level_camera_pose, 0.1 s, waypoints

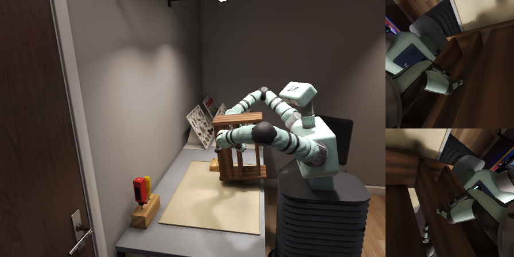R 250 558 1504, -31 22 -93, 86 47 -17, 2, tips 32 32 101, 17 50 105, 4 44 102. L 229 557 1406, 9 22 97, -86 -47 19, 2, tips 32 -33 101, 17 -50 105, 3 -44 101. Base. Camera 821, -1 31 95, 100 4 0
R563640626469522407586547483002t500500500i500500500m500500500 L557639602509522597414453519002t500500500i500500500m500500500 B500500500

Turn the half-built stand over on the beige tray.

R559640627468523408586547482000t486542466i498463473m501489493 L554640602508523597413453518000t485459467i500537473m501513491
